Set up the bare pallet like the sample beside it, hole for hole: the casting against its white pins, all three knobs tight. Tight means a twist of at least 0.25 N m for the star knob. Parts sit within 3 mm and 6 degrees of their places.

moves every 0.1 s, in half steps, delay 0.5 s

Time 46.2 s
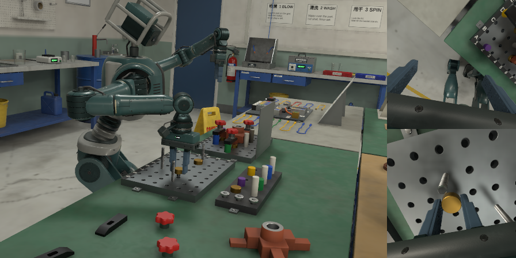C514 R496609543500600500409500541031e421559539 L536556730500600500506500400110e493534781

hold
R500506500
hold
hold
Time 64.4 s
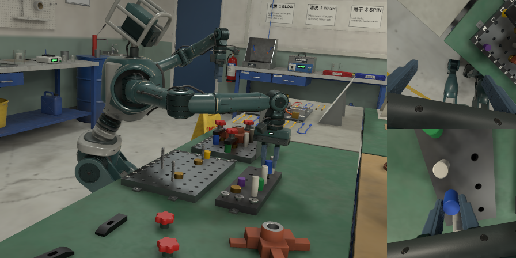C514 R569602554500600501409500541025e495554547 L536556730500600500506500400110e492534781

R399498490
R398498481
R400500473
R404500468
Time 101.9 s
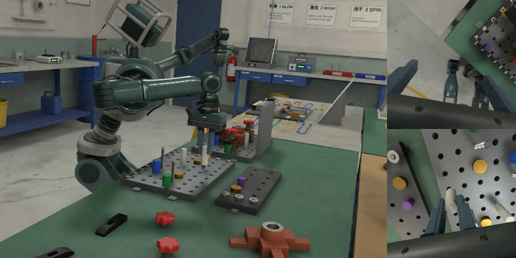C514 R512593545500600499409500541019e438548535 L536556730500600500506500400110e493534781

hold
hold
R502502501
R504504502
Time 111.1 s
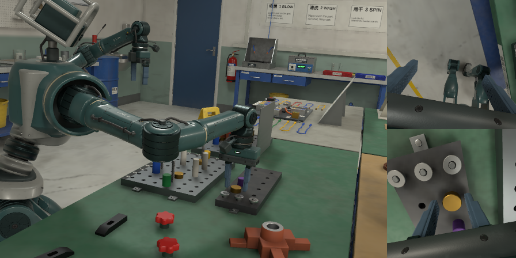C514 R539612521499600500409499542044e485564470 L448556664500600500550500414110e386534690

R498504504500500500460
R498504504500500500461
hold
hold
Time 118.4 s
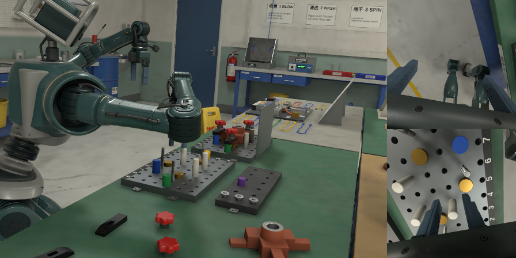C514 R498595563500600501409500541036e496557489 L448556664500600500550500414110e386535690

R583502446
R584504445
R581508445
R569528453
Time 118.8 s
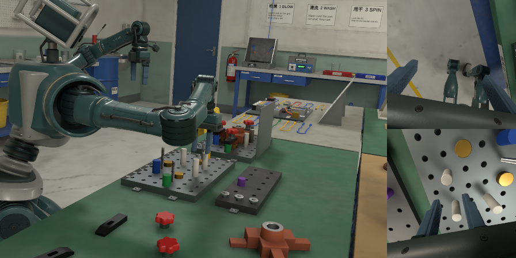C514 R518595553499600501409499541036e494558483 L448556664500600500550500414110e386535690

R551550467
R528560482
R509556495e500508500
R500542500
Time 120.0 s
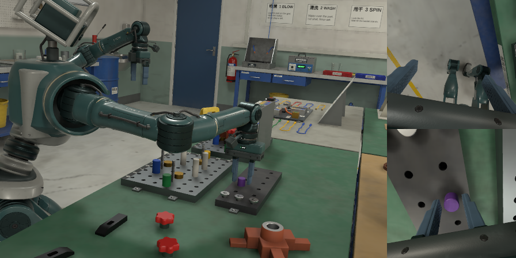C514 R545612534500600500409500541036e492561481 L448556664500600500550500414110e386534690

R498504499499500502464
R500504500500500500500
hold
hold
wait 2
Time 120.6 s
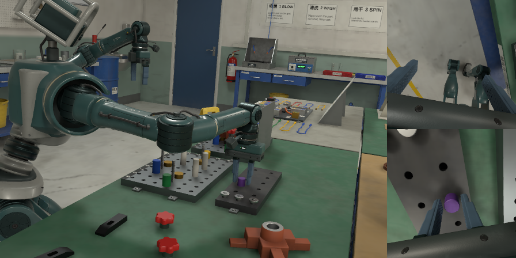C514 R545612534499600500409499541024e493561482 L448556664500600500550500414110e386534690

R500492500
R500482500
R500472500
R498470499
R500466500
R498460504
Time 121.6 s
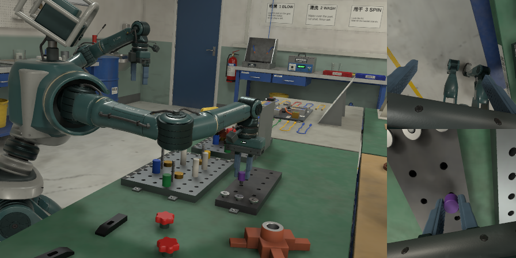C514 R545605534500600500409499542023e493560481 L448556664500600500550500414110e386534690

R470500587
R468498587
R461498583
R453498582
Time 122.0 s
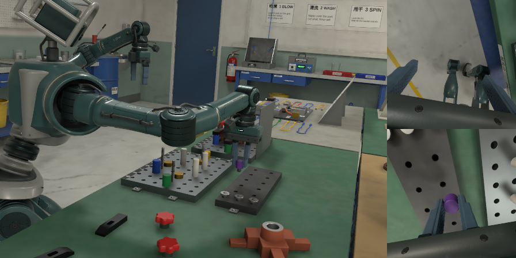C514 R541599544499600500409499542023e495558487 L448556664500600500550500414110e386534690

R443498573
R436498565
R426498553e505498527
R416498547e504496524
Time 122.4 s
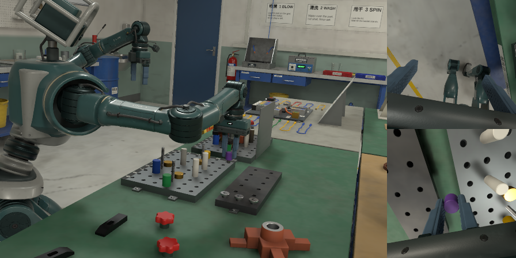C514 R534599562500600500409500542023e499559498 L448556664500600500550500414110e386534690

R413498543
R417498545
R421500551
R426500558e504490553
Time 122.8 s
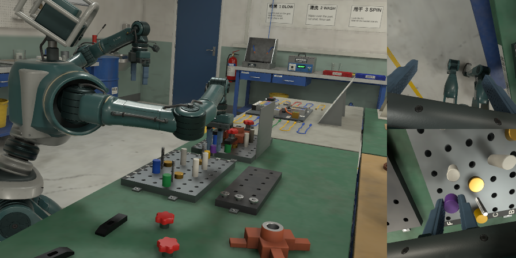C514 R521598577500600500409500542023e501559506 L448556664500600500550500414110e386534690

R439504559e502478556
R451506557e499484559
R465520545
R477534531
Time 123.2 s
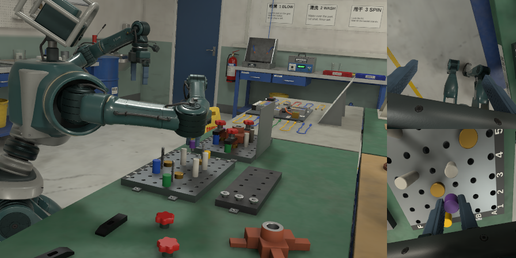C514 R502598587500600500409500542023e502559514 L448556664500600500550500414110e386534690

R489534515
R497524505
R499514502
hold
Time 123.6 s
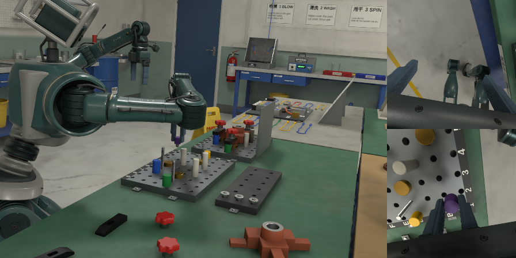C514 R491600599500600500409500541023e502557525 L448556664500600500550500414110e386534690

hold
hold
R498500499
R498504499
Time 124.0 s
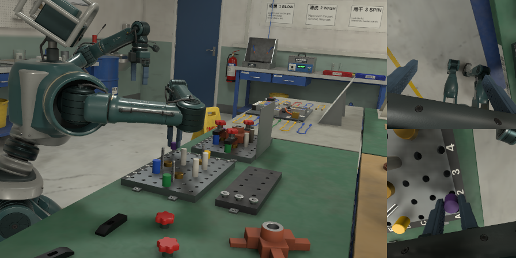C514 R490606601499600500409499541023e502560527 L448556664500600500550500414110e386534690

R498508499
R500510500
R499510502
R499510502
R500512500
R502514501
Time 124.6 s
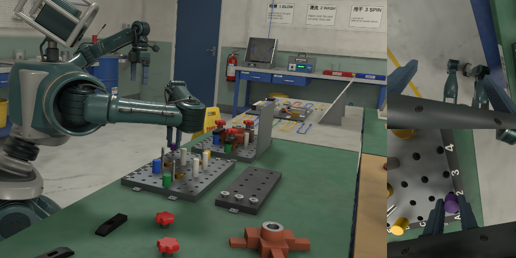C514 R489607601499600500409499541023e502560527 L448556664500600500550500414110e386534690

R500512500
R500510500
hold
R500504500
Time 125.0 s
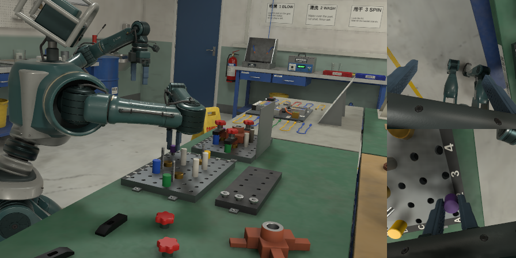C514 R489609601500600500409500541023e502562527 L448556664500600500550500414110e386534690

hold
hold
R500504500500500500514
R500504500500500500513
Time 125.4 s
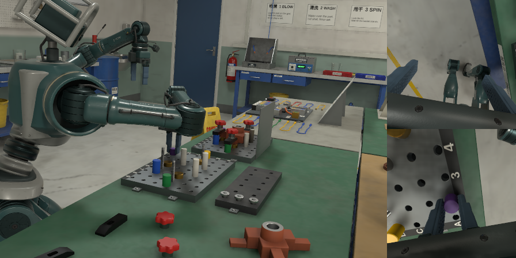C514 R489611601499600500409499541023e502562527 L448556664500600500550500414110e386534690

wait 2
R500494500
R500484500
R500474500
R500466500
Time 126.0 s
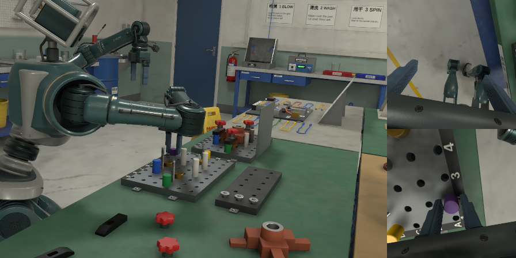C514 R489612601499600500409499541036e501563527 L448556664500600500550500414110e386534690

R500472500
R500486500
hold
hold
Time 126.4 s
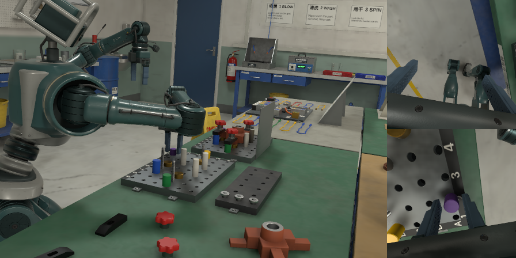C514 R489610601499600500409499542036e502561527 L448556664500600500550500414110e386534690

hold
R503476499500500500530
R505450494
R512438475
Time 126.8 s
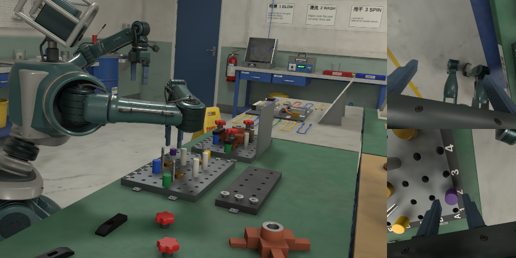C514 R489605601499600500409499541036e502560527 L448556664500600500550500414110e386534690

R520442452500498500500e503458457
R529462430500496500500e501460428
R534482414500496500500e497480412
R537498407500496500500e492500405
R536500409500494500500
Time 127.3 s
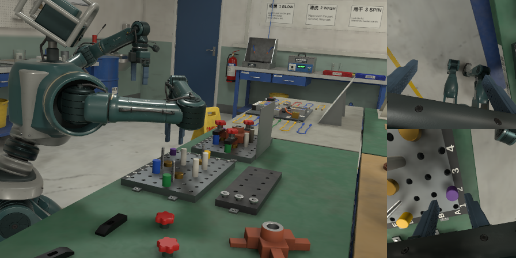C514 R490598600499600500409499541053e502555525 L448556664500600500550500414110e386534690

R536502409
R541500409497496501500
R541502409497496501500
R540502411500494500500
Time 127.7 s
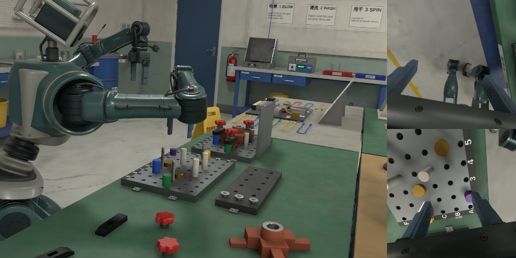C514 R497591584500600501408499539066e501551507 L448556664500600500550500414110e386534690

R536500409
R535498408498496499500
R536498411498496499500
R536498411500496500500
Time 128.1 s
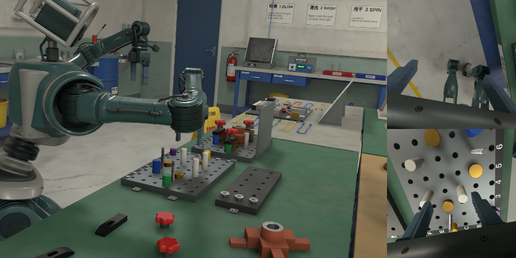C514 R505591564499600500407499536066e496552489 L448556664500600500550500414110e386534690

R536500411500494500500
R534502410
R534502410497496501500
R536500406498496499500
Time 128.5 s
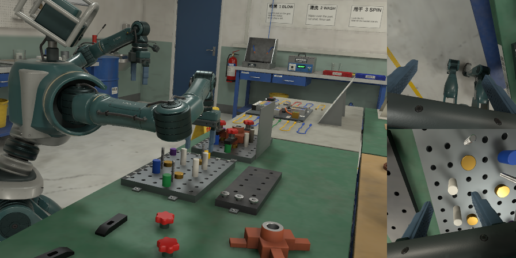C514 R513591544500600500405500532066e488553473 L448556664500600500550500414110e386534690

R537500407500496500500
R536500411500496500500
R538502410500494500500
R539502408498494499500
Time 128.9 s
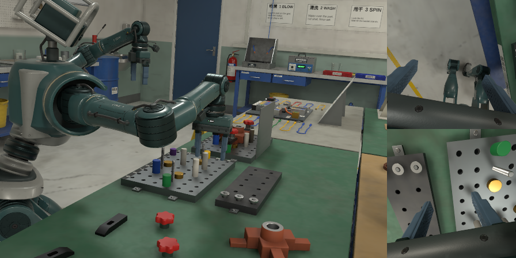C514 R520592524499600501404499529066e479554463 L448556664500600500550500414110e386534690

R537500407498496499500
R536498409500496500500
R538498410500496500500
R539498412498496499500
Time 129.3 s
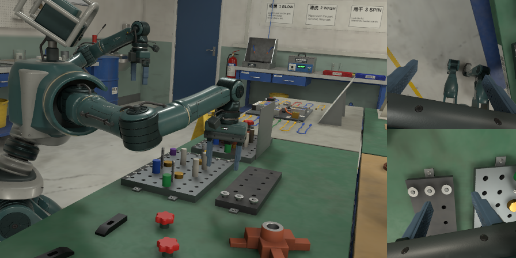C514 R528592505499600501403499526066e472554457 L448556664500600500550500414110e386534690

R541500413498494499500
R542502411
R538506410498496499500
R537514413498494499500
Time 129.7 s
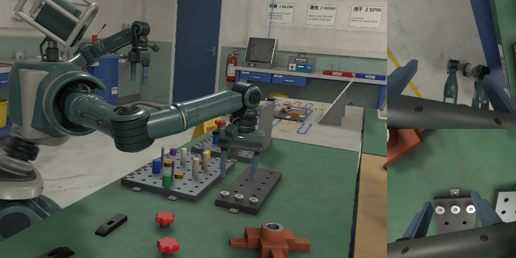C514 R536591484499600501403499522066e470554456 L448556664500600500550500414110e386534690

R529534430
R523554451
R513560473499498497500
R505556489
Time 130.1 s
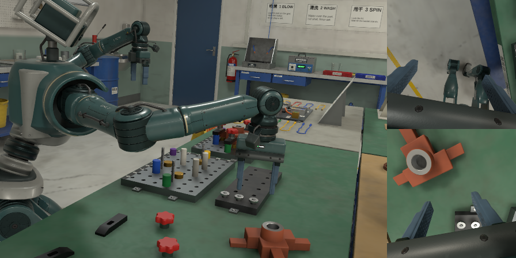C514 R545592465499600501402499519066e473554458 L448556664500600500550500414110e386534690

R501540498
R500528500
R500516500
hold
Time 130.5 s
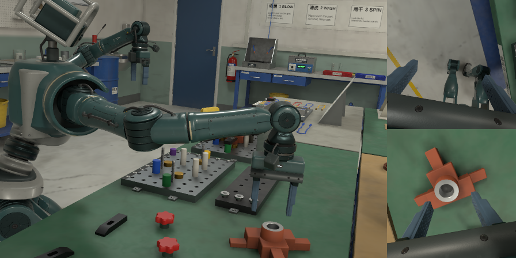C514 R550600451499600500401499517066e477556461 L448556664500600500550500414110e386534690

hold
hold
R503504499500500500490
R504508500500500500460
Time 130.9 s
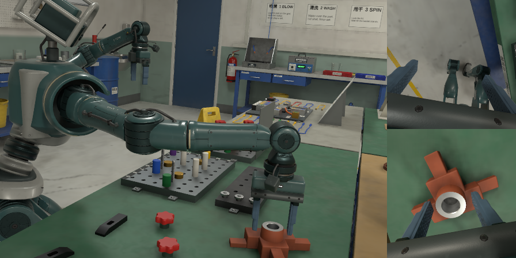C514 R550608450500600500401500516066e476557460 L448556664500600500550500414110e386534690

R504506502500500500460
R500502500500500500460
R500500500500500500490
R500500500500500500490
R500500500500500500490
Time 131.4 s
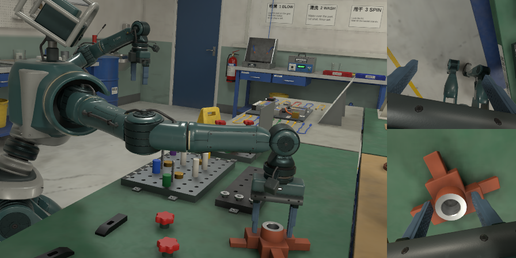C514 R551609450500600500401500516059e477557461 L448556664500600500550500414110e386534690

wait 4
R502492501
R502484501
R500474500
R497466501
R499460502
R499462502
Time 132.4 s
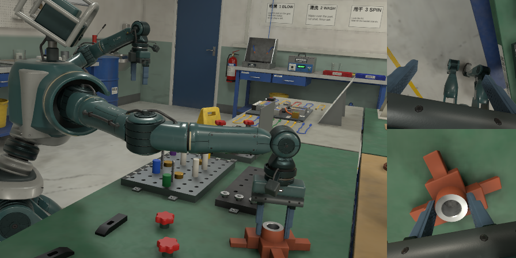C514 R551610451499600500401499516051e477557461 L448556664500600500550500414110e386534690

R499468502
R499474502
R501480503
hold
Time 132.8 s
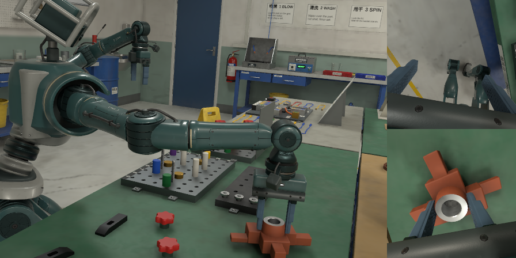C514 R551605450499600500401499516051e477556461 L448556664500600500550500414110e386534690

hold
hold
hold
hold
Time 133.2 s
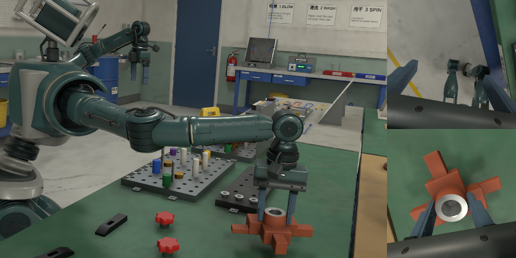C514 R551600451499600500401499516051e478555462 L448556664500600500550500414110e386534690

R497492501
hold
R497492501
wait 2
R495484511500506500500
R490474522500510500500
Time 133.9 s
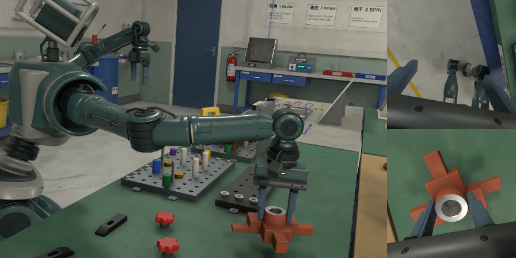C514 R551600451499600500401499516051e477555462 L448556664500600500550500414110e386534690

R486464533500514500500
R482460542500518500500
R479458554501522498500
R475456563501526498500
R473460567500528500500
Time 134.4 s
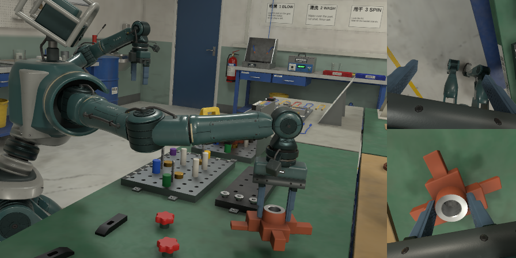C514 R550598453499600500402499520051e477555461 L448556664500600500550500414110e386534690

R470466568500532500500
R469474565500536500500
R471480561500538500500
R473486562502538501500
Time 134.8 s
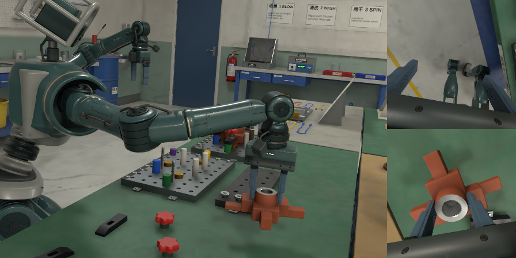C514 R546591464500600500407500536051e473554458 L448556664500600500550500414110e386534690

R472490564502538501500
R472492564500536500500
R470492563500536500500
R469492565500538500500
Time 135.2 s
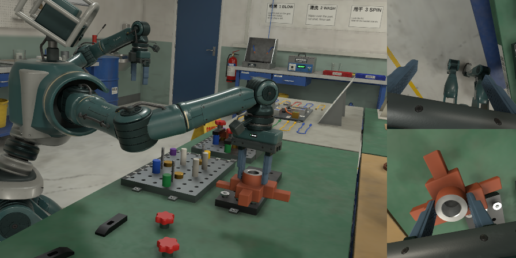C514 R540586478500600500419500559051e471554457 L448556664500600500550500414110e386534690

R470492563500538500500
R470490563500538500500
R470488563500538500500
R469488565500538500500
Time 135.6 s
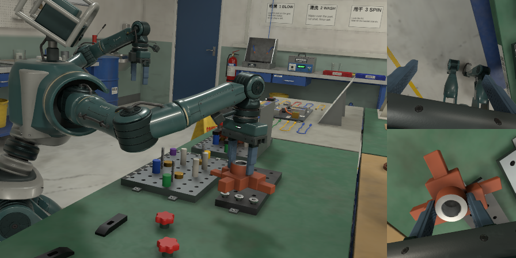C514 R534585491500600500438500579051e472554457 L448556664500600500550500414110e386534690

R470490563500536500500
R470492563500538500500
R471490566500538500500e523494522 Le500500500
R471490566500538500500
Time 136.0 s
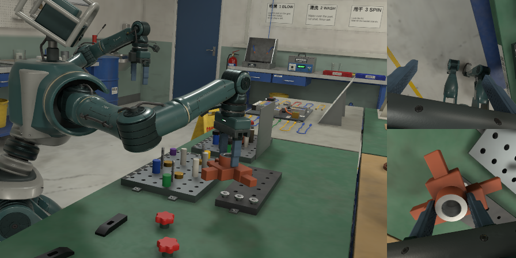C514 R527585505500600500463500593051e474554459 L448556664500600500550500414110e386534690

R472488564500538500500
R470490563500538500500
R470490563500538500500
R468490562500538500500
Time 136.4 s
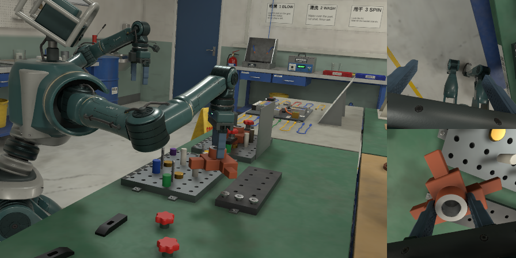C514 R521584519500600500490500600051e479554463 L448556664500600500550500414110e386534690

R469490561500538500500
R469490561502538501500
R469492561502536501500e524488538
R469492561500532500500e523480540
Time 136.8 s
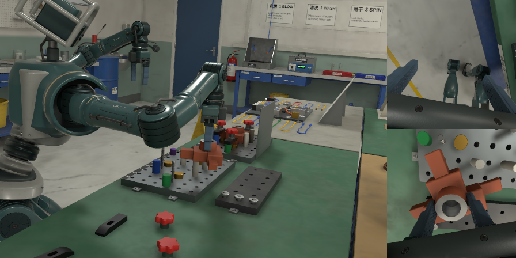C514 R515583533500600499519501598051e485554470 L448556664500600500550500414110e386534690

R469492561500526500490e523480544
R468494558500516500500e521478545
R468500553e517480539
R476514537e511492527
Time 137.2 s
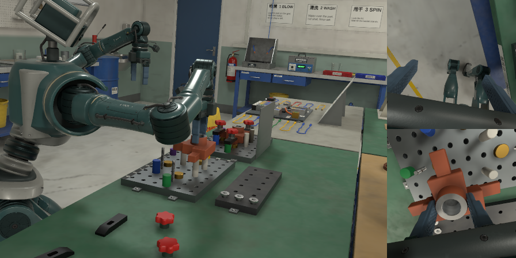C514 R508583547500600500545500589049e491553478 L448556664500600500550500414110e386534690

R485526522e507504514
R494536508
R497540501
R501540498
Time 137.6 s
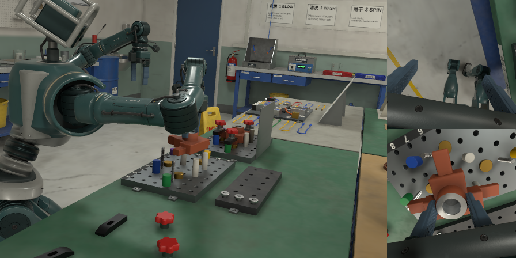C514 R502583559500600500557500582049e495549487 L448556664500600500550500414110e386534690

R503538499
R501534498
R504534500498502499490
R504534500497502501490
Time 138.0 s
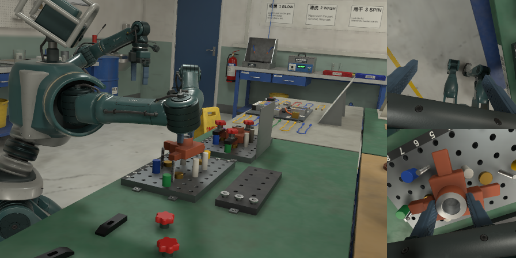C514 R499591562500600501556499583049e496551488 L448556664500600500550500414110e386534690

R505536498496502503490
hold
hold
hold
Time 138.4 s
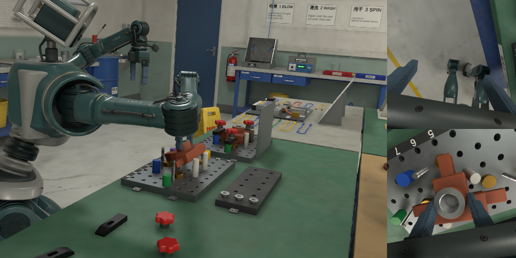C514 R499594562501600502555498583051e496553488 L447556664501600500550500414110e386534690

hold
hold
R504526495
R504518495
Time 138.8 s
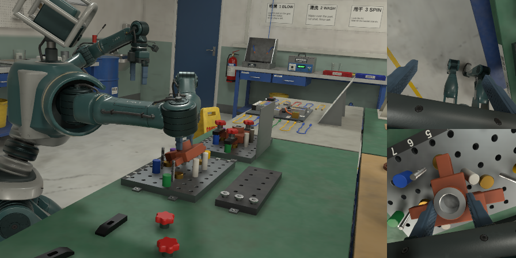C514 R499594563503600504555495583050e495553487 L447556664501600500550500414110e386534690

R503512495
R503504495
R501498494
R500492496
R499486497496502503500
R498480499
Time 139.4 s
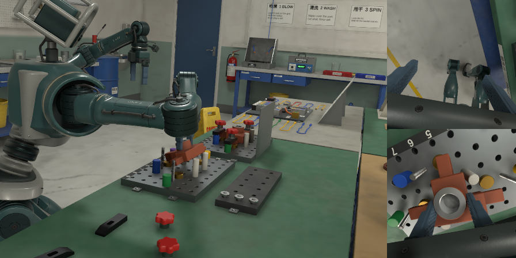C514 R499594563502600503555496583050e496553487 L448556664501600500550500414110e386534690

R500474500
R500474500
R500474500
R498476499
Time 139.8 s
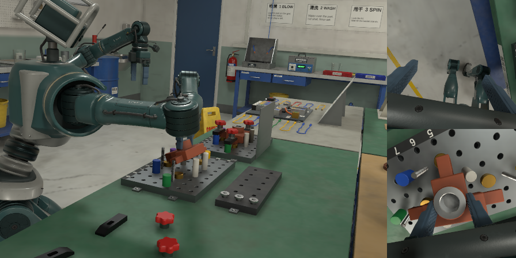C514 R499593562500600500556500583049e496553488 L448556664500600500550500414110e386534690

R498476499
R500476500
R500476500
R497480501
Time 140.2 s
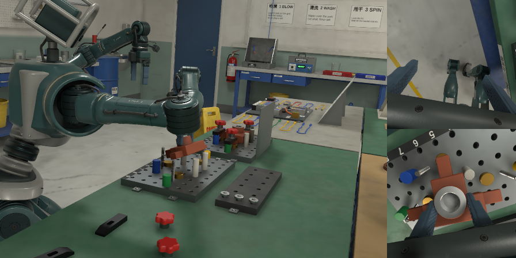C514 R499589562500600500556500583049e496551489 L448556664500600500550500414110e386534690

R497486501
R500490500
hold
hold
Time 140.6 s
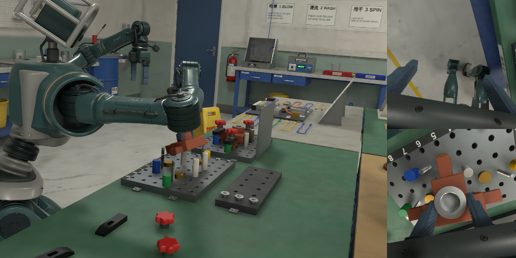C514 R499585562500600500556500583049e496550489 L448556664500600500550500414110e386534690

hold
hold
hold
hold
